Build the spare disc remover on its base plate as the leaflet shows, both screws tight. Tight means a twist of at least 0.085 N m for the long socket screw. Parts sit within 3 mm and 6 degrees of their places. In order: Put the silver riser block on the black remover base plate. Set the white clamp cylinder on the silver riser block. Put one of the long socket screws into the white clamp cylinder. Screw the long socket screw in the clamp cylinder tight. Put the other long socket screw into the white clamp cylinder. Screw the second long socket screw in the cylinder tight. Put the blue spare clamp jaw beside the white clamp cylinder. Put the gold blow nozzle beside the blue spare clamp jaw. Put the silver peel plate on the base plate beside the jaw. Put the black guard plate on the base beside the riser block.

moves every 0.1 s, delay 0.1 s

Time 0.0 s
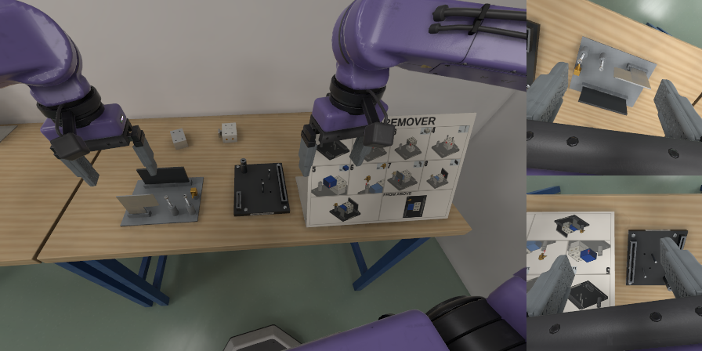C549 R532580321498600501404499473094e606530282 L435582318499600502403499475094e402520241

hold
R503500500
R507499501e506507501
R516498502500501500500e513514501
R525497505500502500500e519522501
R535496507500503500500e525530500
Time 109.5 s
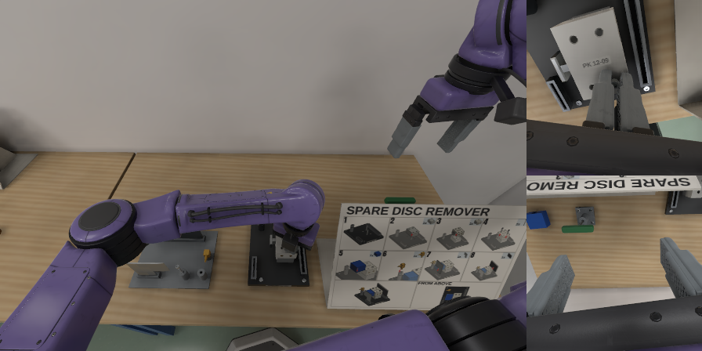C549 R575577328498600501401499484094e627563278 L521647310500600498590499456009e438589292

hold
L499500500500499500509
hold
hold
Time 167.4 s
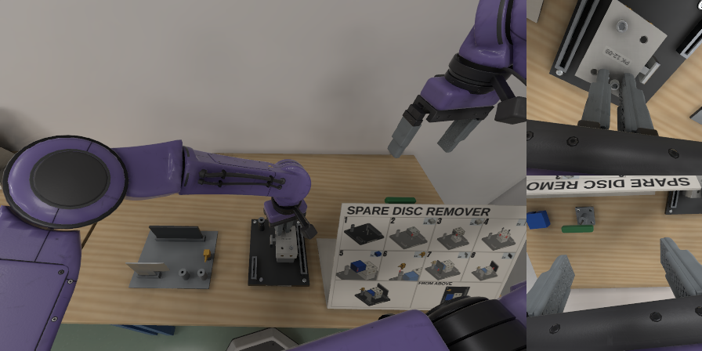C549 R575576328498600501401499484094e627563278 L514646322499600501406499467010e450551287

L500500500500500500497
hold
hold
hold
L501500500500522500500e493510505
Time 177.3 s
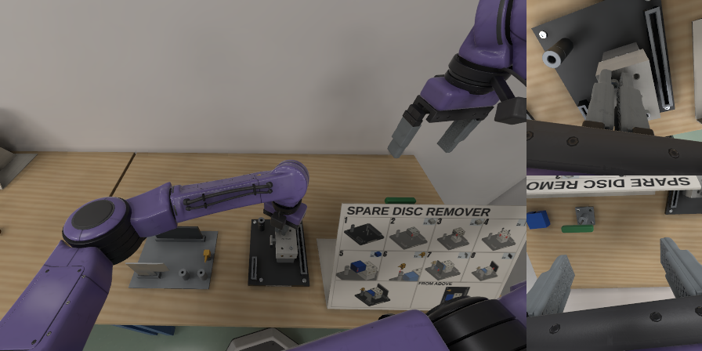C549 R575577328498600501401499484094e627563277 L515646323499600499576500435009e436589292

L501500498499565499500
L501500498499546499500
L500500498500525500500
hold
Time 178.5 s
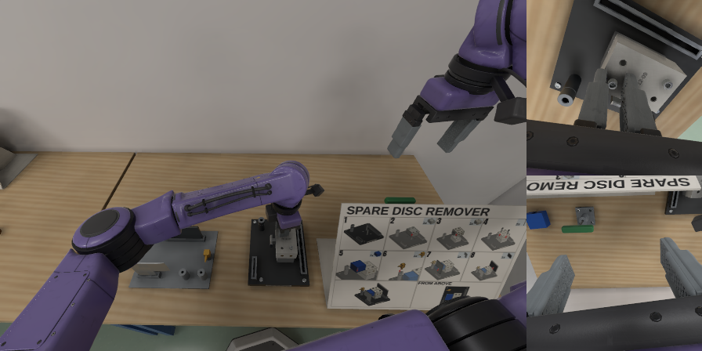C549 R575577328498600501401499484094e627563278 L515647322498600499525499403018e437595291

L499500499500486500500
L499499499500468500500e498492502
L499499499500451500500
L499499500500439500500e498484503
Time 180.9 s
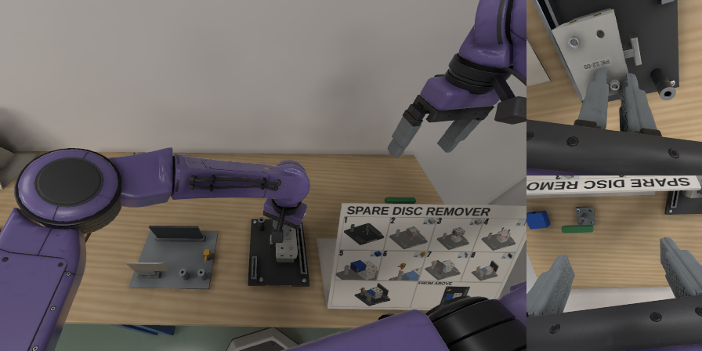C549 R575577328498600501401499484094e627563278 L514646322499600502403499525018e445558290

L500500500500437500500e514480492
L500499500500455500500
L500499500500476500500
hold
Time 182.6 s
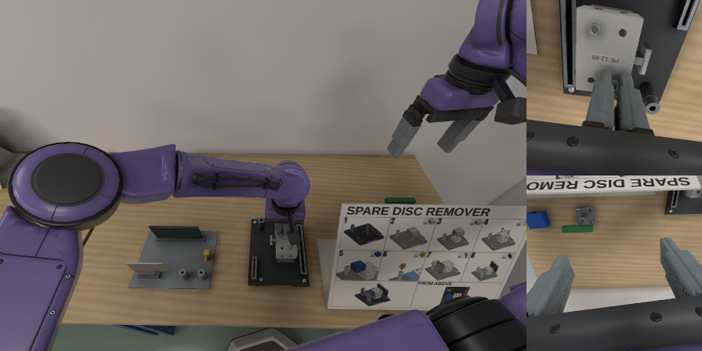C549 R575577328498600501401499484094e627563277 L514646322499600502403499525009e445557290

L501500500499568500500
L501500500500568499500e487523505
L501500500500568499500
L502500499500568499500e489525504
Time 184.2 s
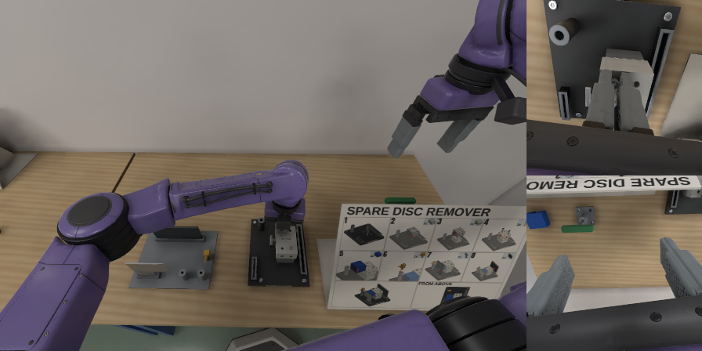C549 R575577328498600501401499484094e627563277 L515646323499600498595500470009e437587292

L501500498499566499500e501521497
L500500500500500500500
hold
L500500500
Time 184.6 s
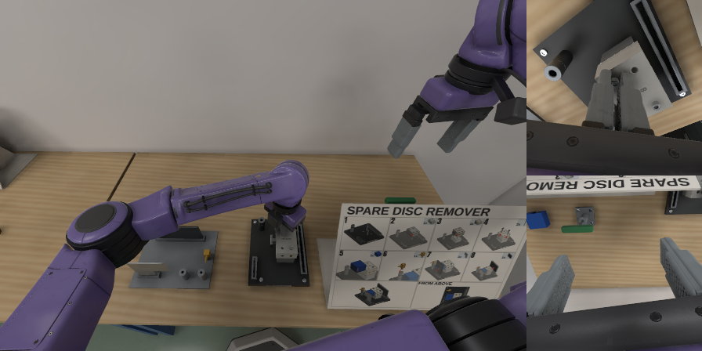C549 R575576328498600501401499484094e627563278 L515646323499600498579500439009e437591292

hold
hold
L500500499500500500523
hold
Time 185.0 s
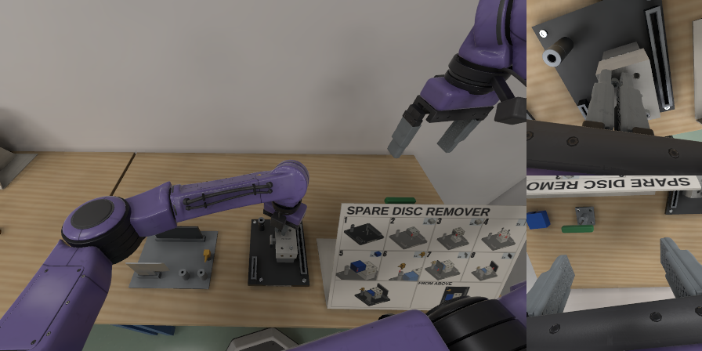C549 R575577328498600501401499484094e627563278 L515646323499600498588500452011e436588292

hold
hold
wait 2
R499501500500499500460 L499497500500498500500e500501500
R499502500500498500460 L499494500500495500500e499499500
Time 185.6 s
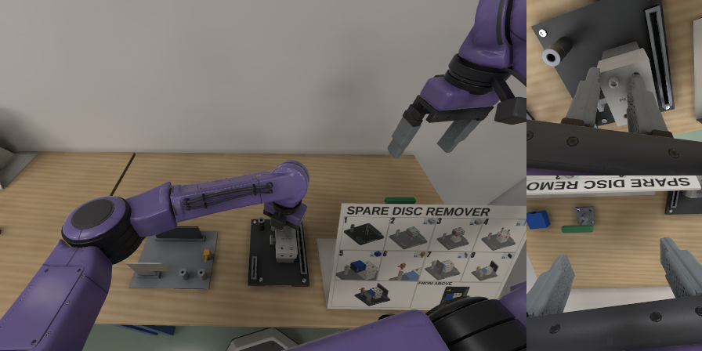C549 R575577328498600501401499484094e627563278 L515646323499600498588500452032e436588292

R499505500500496500465 L499488500500490499500
R500507501500494500500 L500484500500486499500
R500510501500491500500 L499481500500482499500
R500512502500489500500 L497482499500479500500
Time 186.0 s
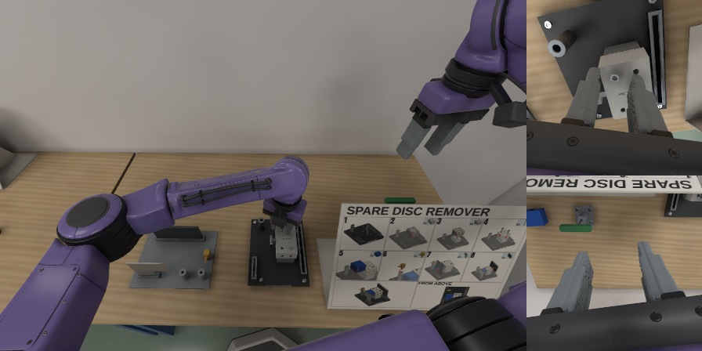C549 R575578329498600501402499479050e627564278 L515643323500600498593500462032e436586292

R499515502500488500500 L494486499500476500500e493487500
R498517502500487500500 L491491498500475500500
R499517502500486500500 L489495497499475500500
R500517502500485500500 L488496497499475500500
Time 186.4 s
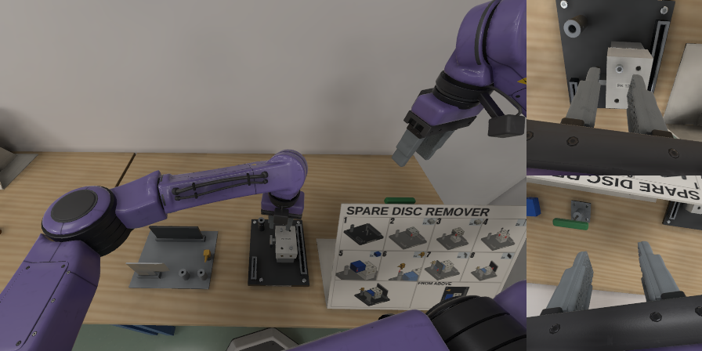C549 R575584329498600500407499463050e628568278 L512638322501600499600499493032e433580293

R502516503500485500500 L488496497499476500500
R504516504500485500500 L488496497500476500500e487488498
R506515505500486499500 L487496497500476500500e488489498
R507514505500486500500 L486496497500475500500e488491498
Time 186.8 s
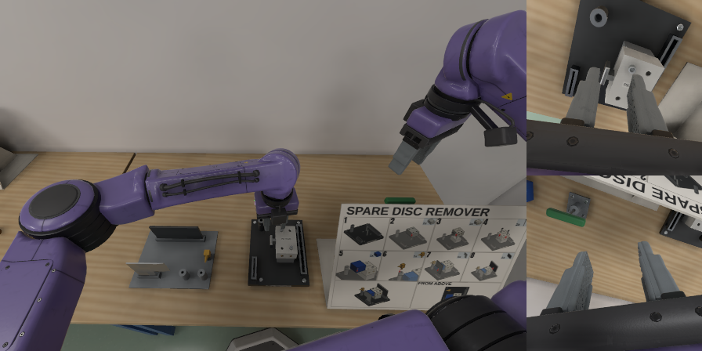C549 R576590331498600500415499447050e628571278 L508637322501600499598499522032e429576292

R509512506500486500500 L486495497500475500500
R511510506500485500500 L487495497500475500500
R512510506500485500500 L487496497500476500500
R512510505500485500500 L488497497499476500500
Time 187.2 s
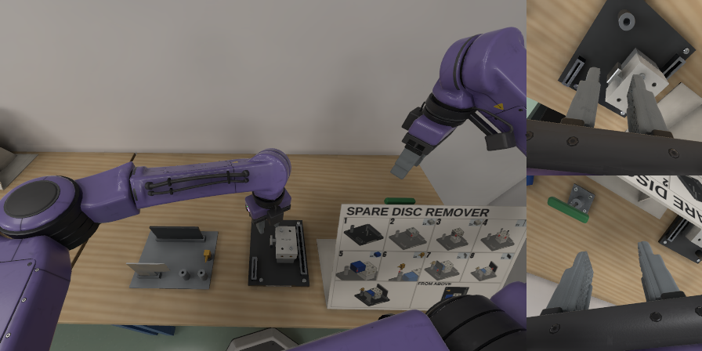C549 R580594333498600500425498434050e629575276 L503636321502600499587499549032e425572291

R512511505500486500500 L488497498500476500500e489490496
R512511505501486500500 L488497498499475500500e490491496
R512511506501486499500 L488496498500476500500e490491496
R512510506500485499500 L487495498500476500500e491490496
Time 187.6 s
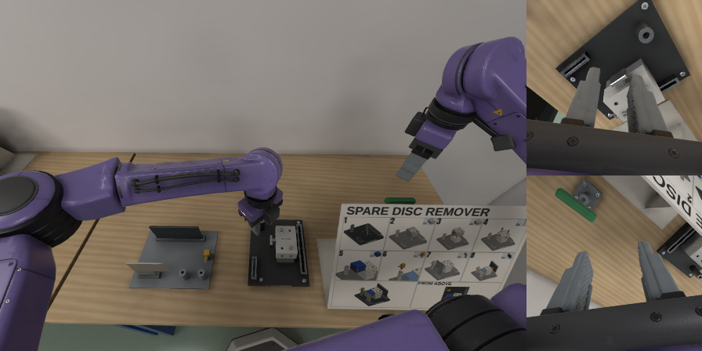C549 R584597335498600500438499422050e629578275 L499634320502600499569499572032e421568289

R512511506500485499500e502505496 L487496498500476500500
R512511506500486500500e502505496 L487497498499475500500
R512511505500486500500e502505495 L487497498499475500500
R512510506500486500500 L487496497500476500500
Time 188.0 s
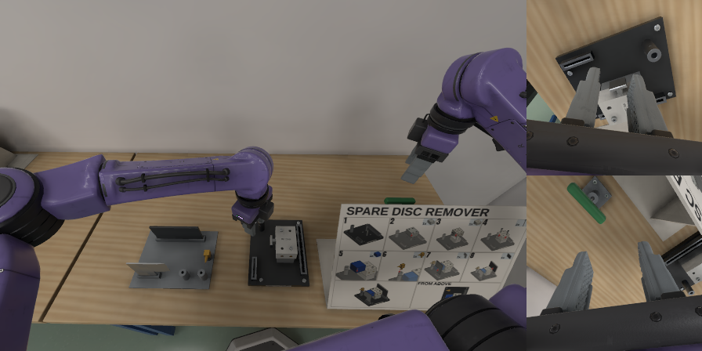C549 R588601337499600499452499412050e630580274 L495633319502600500546499589032e418565288

R512510506500485500500 L487496497500476500500
R511509506500485500500 L487496497500476501500
R512510506500486500500 L487498496499475500500
R512511506501486500500 L486499496500475500500
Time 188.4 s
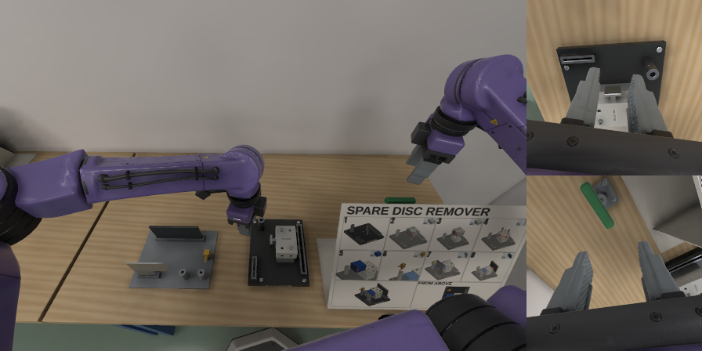C549 R592604339499600499468498405050e630582273 L490632318502600501518499598032e415560286

R512514505501486500500 L486501496500475500500e489491493
R511517504500486500500 L485501497500476500500e489493493
R511519504500487500500 L485501497499476500500e489494493
R511521504500488500500 L484502498500476500500e489492492
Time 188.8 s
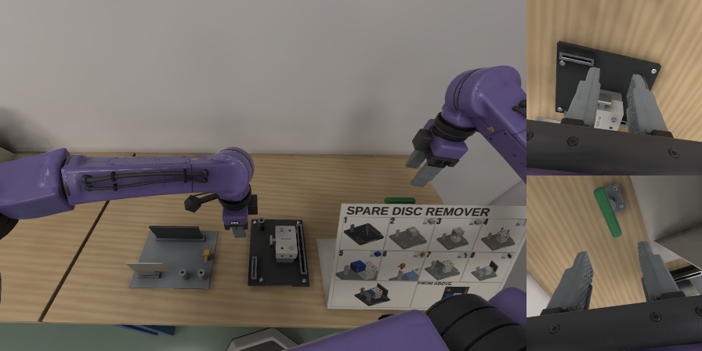C549 R596610341499600498484498401050e630585271 L485632317502600501489499599032e411557283

R510522502501490500500e501510493 L485502497500476500500e492491493
R508521500500491499500e500510492 L486501496500476500500e492490492
R507519499500492499500 L486501496499475500500e492491492
R505514499500493500500 L486501496499475500500e493491492
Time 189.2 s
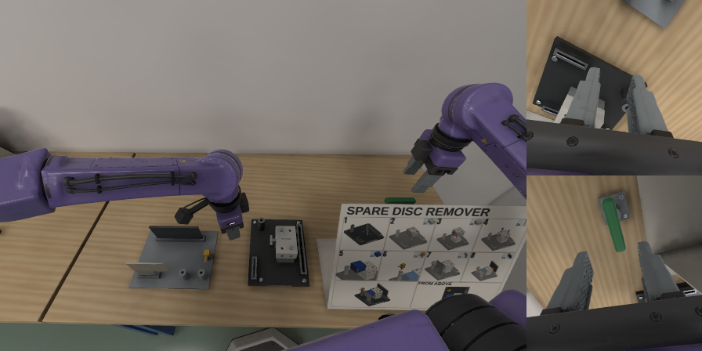C549 R599617341499600499496499400050e630589269 L480633316502600502462499592032e408554280

R504511500500495500500 L485502497500475500500e493492492
R503507500 L485502497500476500500e493492492
L485502496500476500500e492492492
L485502496500476500500e493492492
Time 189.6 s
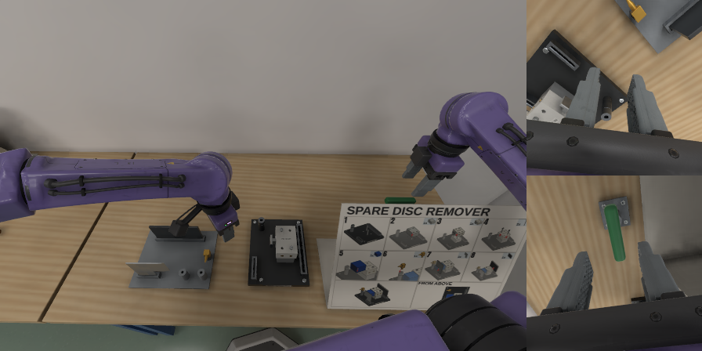C549 R601620341499600498500498400050e630591268 L476633315502600502439499579032e406551278

L485502496500476500500e494492492
L485502497500475500500e494492491
R500500500 L485502497500475500500e494492491
L486502496499475500500e495492492
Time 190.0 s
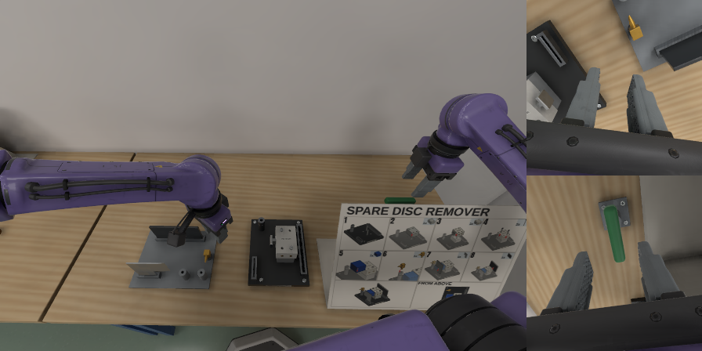C549 R601620341499600499500499400050e630591268 L470634313501600502417499555032e403548274

L486502496500476500500e495493492
L486502497500476500500e495493492
L486502497500476500500e495493492
L486502497500476500500e496493492
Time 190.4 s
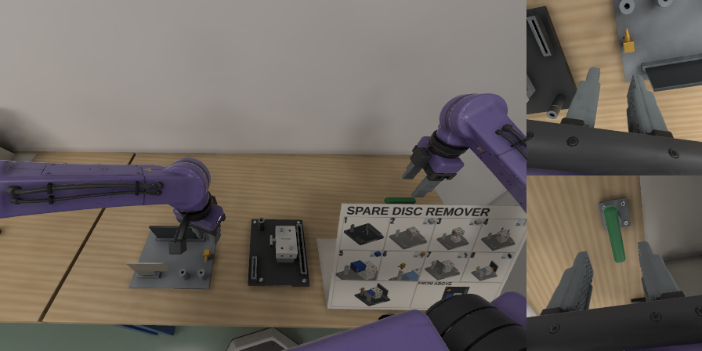C549 R601620341499600498500498400050e630591268 L465635312500600502404499529032e401546271

R500500500500499500500 L488502497499478500500e496494493
L489502497500481500500e498495494
L492501498500486500500e498496495
L493501499500490500500e498497496
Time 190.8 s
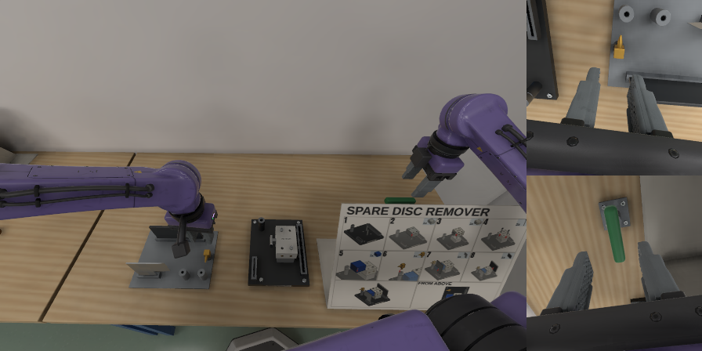C549 R601621341499600498501498400050e630591268 L462636311500600502400500508032e400544269

Le499499498
hold
hold
hold
Re501496499
